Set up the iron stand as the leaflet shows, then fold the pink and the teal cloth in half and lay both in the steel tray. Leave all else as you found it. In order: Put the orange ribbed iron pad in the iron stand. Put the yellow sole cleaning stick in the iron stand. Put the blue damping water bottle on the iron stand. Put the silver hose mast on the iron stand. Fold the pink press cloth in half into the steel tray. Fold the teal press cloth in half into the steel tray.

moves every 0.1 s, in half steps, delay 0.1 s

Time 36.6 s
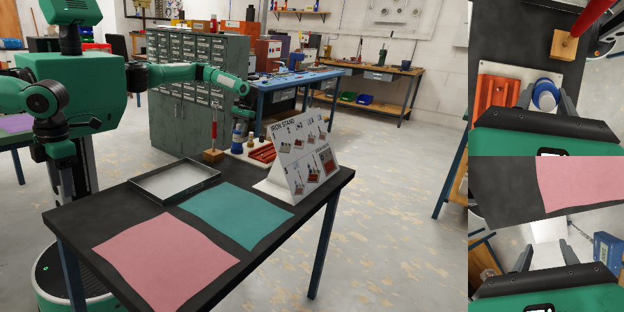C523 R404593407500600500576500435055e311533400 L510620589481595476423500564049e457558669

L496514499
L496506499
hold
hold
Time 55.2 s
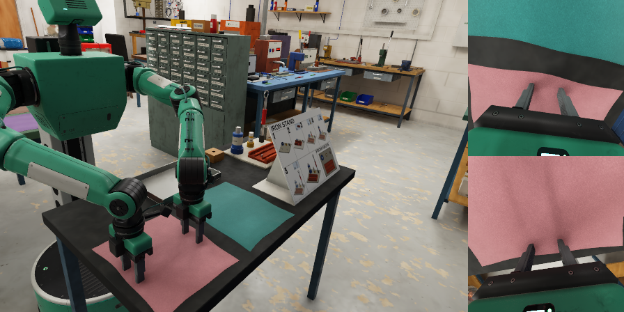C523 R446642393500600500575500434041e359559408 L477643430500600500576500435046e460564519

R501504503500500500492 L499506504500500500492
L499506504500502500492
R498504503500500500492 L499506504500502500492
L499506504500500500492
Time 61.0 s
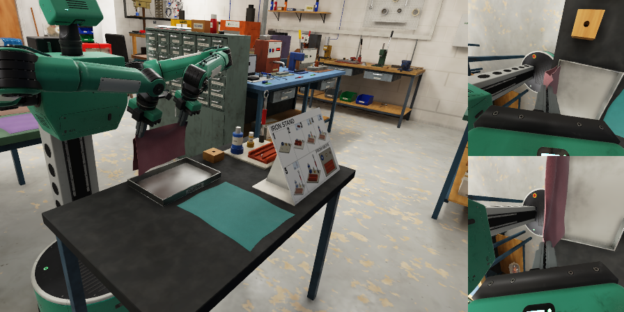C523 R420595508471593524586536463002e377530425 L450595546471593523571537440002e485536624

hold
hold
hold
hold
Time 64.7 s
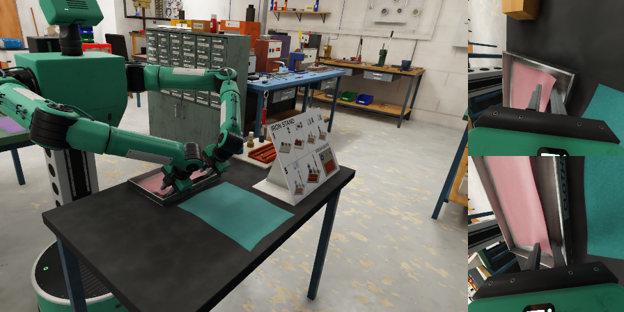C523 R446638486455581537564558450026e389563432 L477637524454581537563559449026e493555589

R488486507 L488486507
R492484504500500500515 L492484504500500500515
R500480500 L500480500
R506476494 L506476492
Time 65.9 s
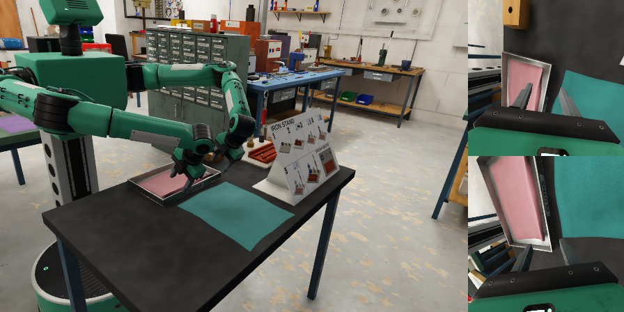C523 R463623474466589531569546444056e392554436 L494623512466589531569546444056e492548582

R588510433476504460500 L592510434476506460500e495500461
R586516432475504462500 L588516433478506461500e494506462
R578524434479504467500 L581526436480504465500e494518458
R566530441484504473500 L570532441483504472500e493522452
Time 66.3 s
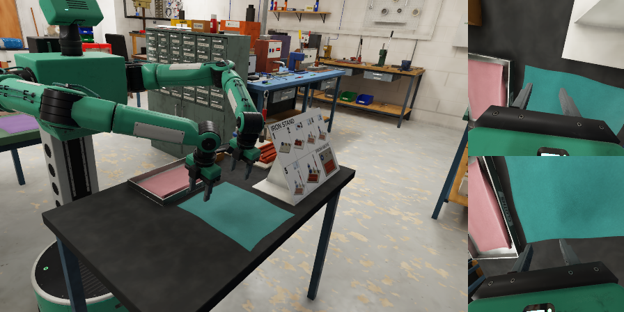C523 R482625460492598517576517437056e395553439 L514625498492598517575517437056e491547575

R547530454489502481500 L550530457488504482500
R529522471493500488500 L530520472495502489500
R511512488 L513512487
L502502497498500496500
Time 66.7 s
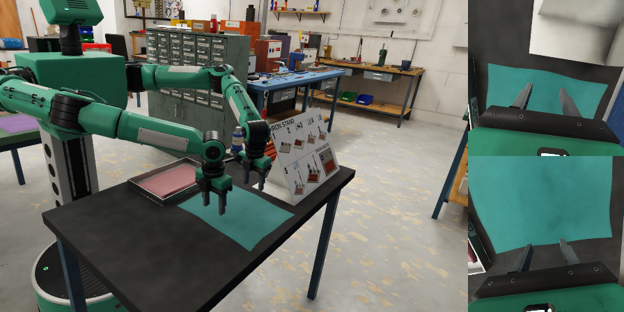C523 R493631450506599509576501435056e398557443 L525631488506599509576501434056e490550568

L496498499498500499500
hold
hold
hold
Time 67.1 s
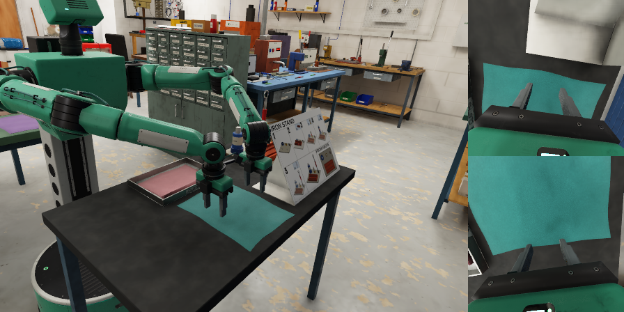C523 R493632450507599508576500435056e398558443 L526632488507599508576500435056e489551567

L497498501
R497502501 L497502501
R499508502 L496510499
R501522503 L494524498
R501534503500502500500 L494536498
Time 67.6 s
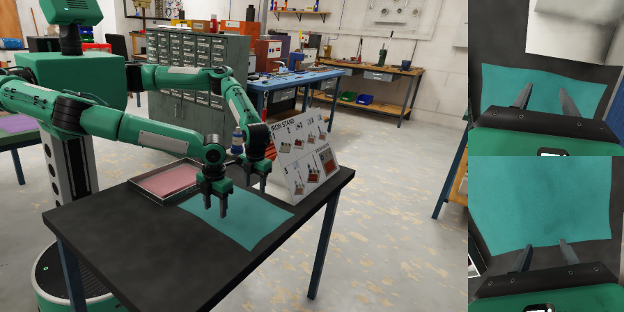C523 R494633450507599508576500435056e398558444 L526634488507599508576500435056e489551567

R499540502 L494542498
R499538502 L496538499
R497528501 L496528499
R496516502 L497516501
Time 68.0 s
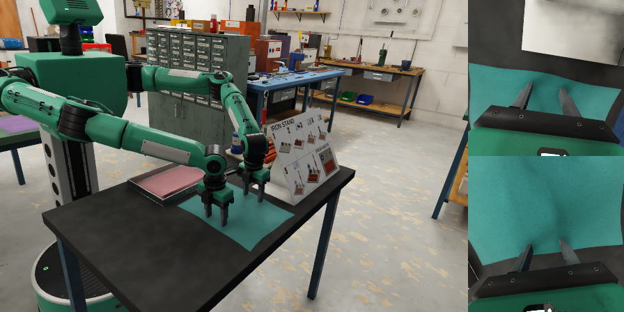C523 R494642450506599508575501434056e400564447 L525642488507599508576500435056e489556566

R494506501 L496510502
hold
R497506501500500500500
hold
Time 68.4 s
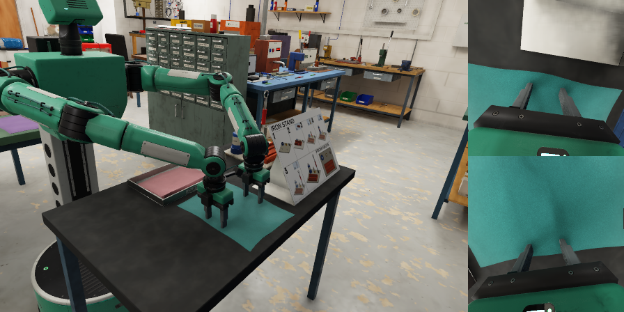C523 R494642451507599508575500434056e400565447 L525643487507599508576500435056e489558565

hold
R496508499500500500492 L496508502500500500492
L496506502
R496510499500500500492 L496506502502500501492
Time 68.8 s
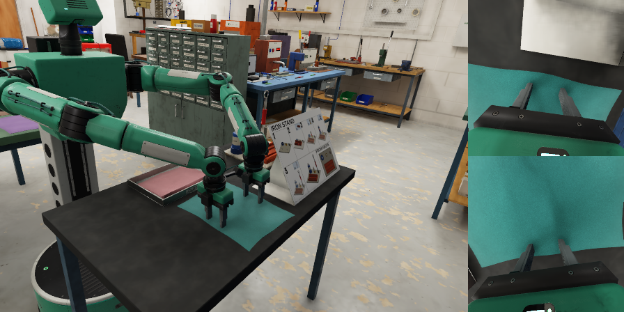C523 R494642451507599508575500434049e400565448 L525643488507599507576500435049e489558565

L498506499500500500492
R497510501500500500492
L497506501501500498492
R497510501501500498492
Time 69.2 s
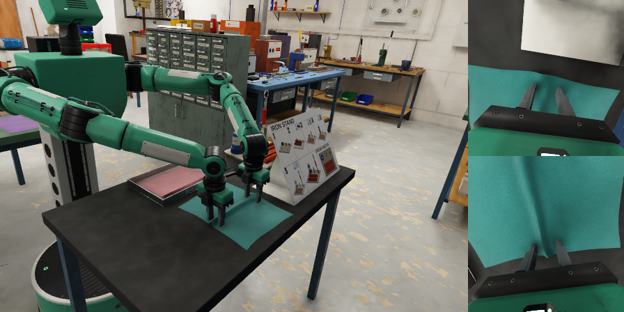C523 R494642451507599508575500434037e400565448 L525643488507600507576500435034e489558566

L497506501502500501492
R497510501500500500492
L497506501500500500492
R497510501500500500492
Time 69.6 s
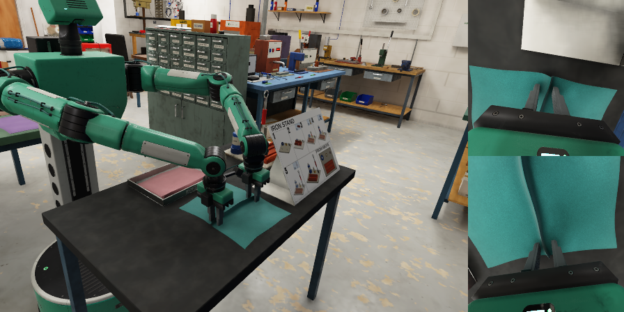C523 R494642451507599508575500434023e400565448 L525643487507599508576500435019e489558565

L499506502500500500492
R496508499501500498493 Le496502488
L499506502502500501495
R496510499500500500496
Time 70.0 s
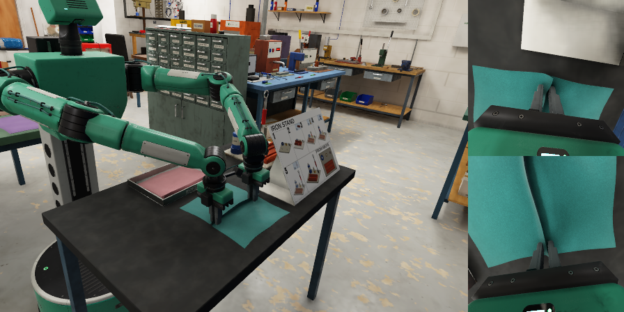C523 R494642451507599508575500434010e400565447 L525643487507599508576500435005e489557565

L499506502501500498497
R498510499500500500497
hold
hold
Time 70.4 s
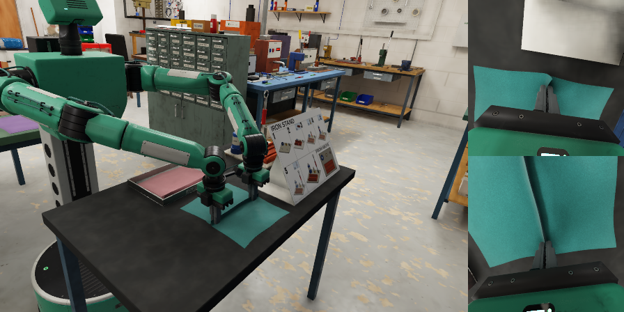C523 R494642451507599507575500434002e400565447 L525643487507599508576500435002e489557565

R498498499 L499494502
R498484499 L499480502
R497460501 L497456501
R494434501 L494432501500500500500e499466502
R489412502 L492412504e499454502
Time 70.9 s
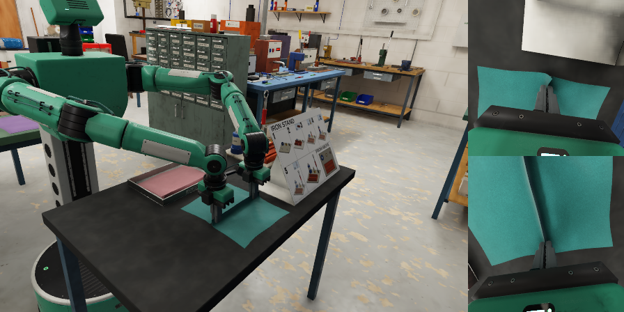C523 R495638451507599508575500434002e399560445 L526637487507599508576500435002e490552567

R488402504502500501500 L491402506
R487398508 L487396508502500501500
R482400512503500502500 L482398512502500504500
R471404519502500504500 L471404519502498504500e496452517
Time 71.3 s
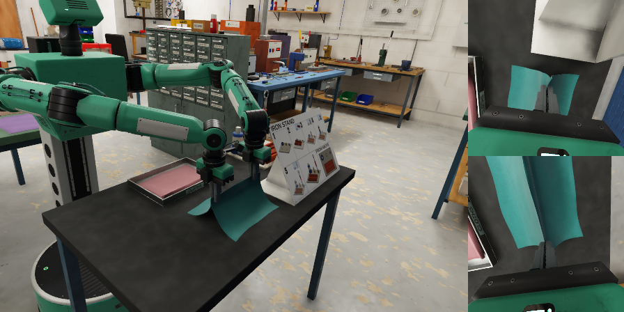C523 R493620452507599508575500434002e397551442 L524619489507599508575500434002e489544570

R459410526504500505500 L460412528504498505500
R447422537506500506500 L446422538506500506500
R437434544507498507500 L436434546507500507500
R429452553509498508500 L427452555509498508500
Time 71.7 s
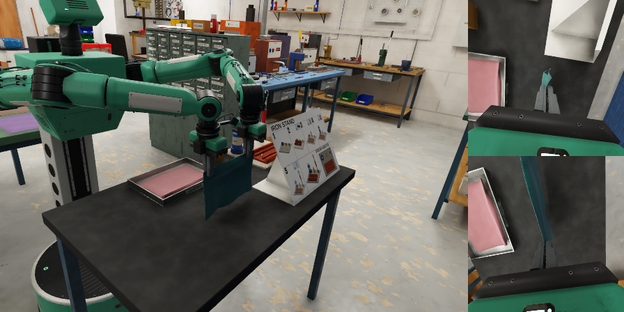C523 R484599459504599511575504434002e389535436 L514599496503599511576505435002e489532581

R420466559508498510500 L420466559508498510500e498478549
R415478563509496511500 L415478563508498510500e498484549
R412484564509496511500 L412484567509498511500e498490549
R412494564511494509500 L411492566509500511500e498496547
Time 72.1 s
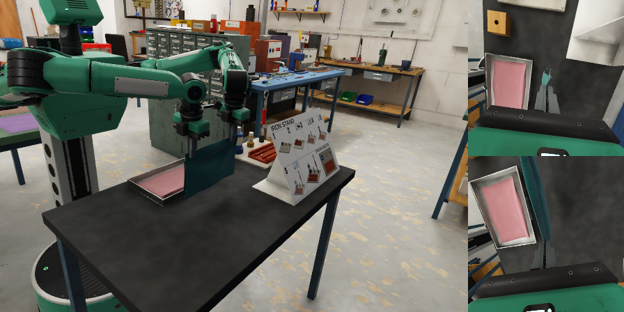C523 R470593469498599515576511436002e383530431 L500593507498599515576512436002e488529590

R411498566511494509500 L411498566509500511500e498500542
R411502566511492509500 L411502566509498511500e498502542
R412502567511490509500 L411502566509498511500e498506542
R412506567511488509500 L411504566508500513500e497506541
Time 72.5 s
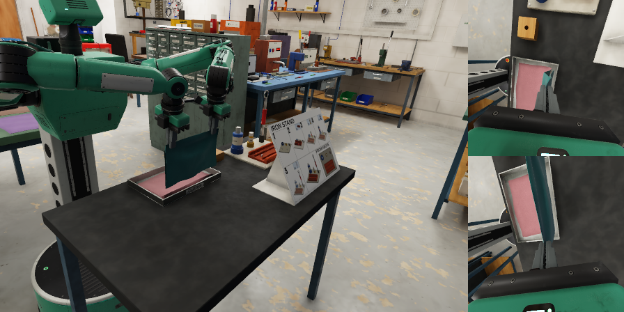C523 R451592483491597521578520441002e376528425 L482592521491597521575521437002e488528602

R411506566512486508500 L411504566508500513500
R411504566512484508500 L412504564509500511500
R415504563513484506500 L413506562508500510500
R425506556511486505500 L423504554508500510500
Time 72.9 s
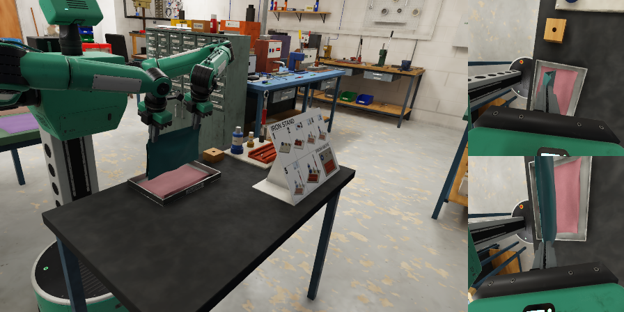C523 R433593497484595527582528450002e373528422 L464593535484595527573530439002e487529611

R437504547509488504500 L437504544506500509500e497504519
R456502533507492504500 L455502532504500508500e497500512
R470502521505494503500 L470500521
R483502511 L483500511
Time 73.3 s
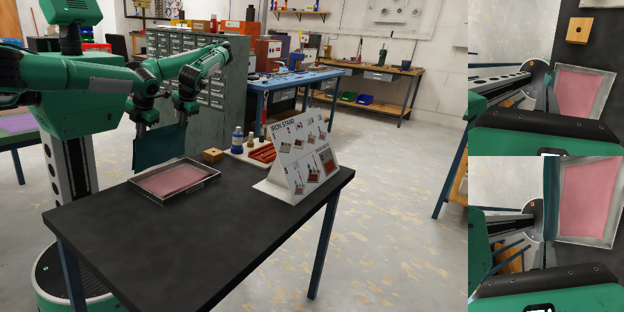C523 R420594507479593531585533459002e372529421 L451594545478593531571536440002e486530617

L493500503502500501500
hold
hold
hold
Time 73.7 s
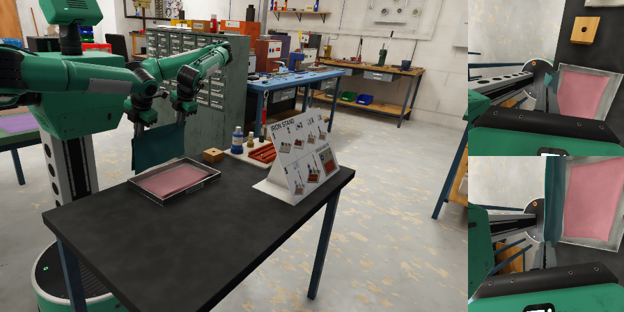C523 R419594508478592532585534461002e372530421 L449594546477592532571538440002e486530617

hold
hold
hold
R498504499 L497504498
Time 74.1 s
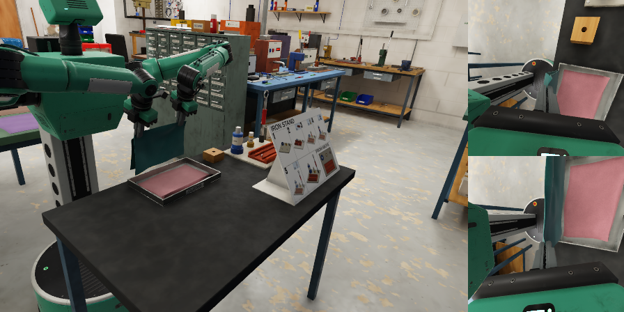C523 R419594508478592532585534461002e372530421 L449594546477592532571538440002e486530617

R499512497501502503500 L499512497502500501500
R501526496503504507500 L501526496505500503500
R503536495504504508500 L503534495506500506500
R506540492504506508500 L507540493506500506500
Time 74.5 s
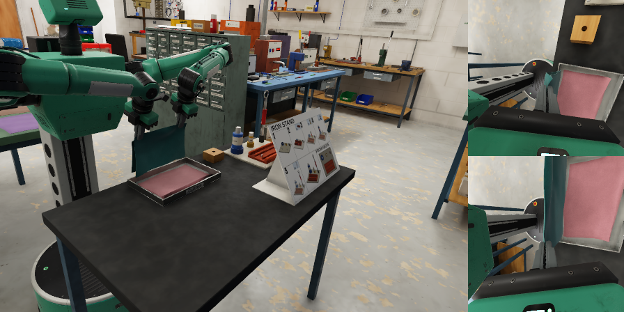C523 R419599508475591533584537460002e373534420 L450599545476591534570541441002e487532615

R511542488502506508500 L512542489504498505500
R517542482502508508500 L518542483504498505500
R524540478502510508500 L524540478505498503500
R528542473501510510500 L528540473505500503500
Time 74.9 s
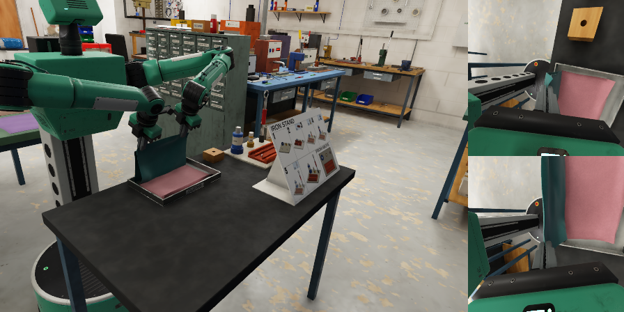C523 R422606505472589536580543457002e375539420 L453607543472589536569545443002e489536611

R530542472499510509500 L530540472505500503500
R530540472500508507500 L532542473504500505500e508516462
R532538473500508507500 L531540475502500504500
R530540472502508508500 L530540472503500502500
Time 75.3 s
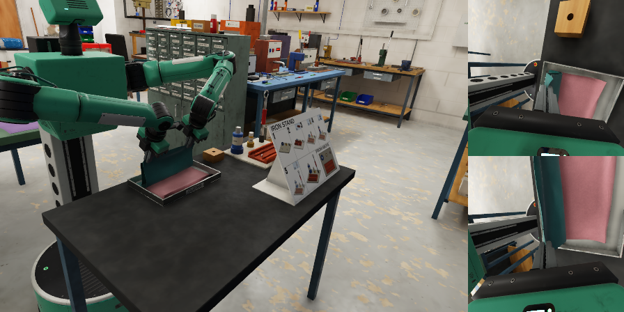C523 R429616499468587539573548452002e377545421 L460616537468586539567550445002e491540603

R530542472503506507500 L530540472505500503500
R530542472501504506500 L532540473504498505500
R530540472501504506500 L532540473502498504500
R531538475501504506500 L531540475502500504500
